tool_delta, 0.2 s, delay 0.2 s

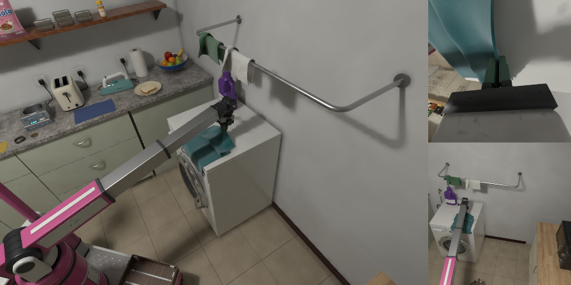R -24 940 1110, -22 97 -13, 83 25 49, 4. Camera 1860, -6 68 73, 100 9 0

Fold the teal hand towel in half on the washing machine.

R499590484497500500502
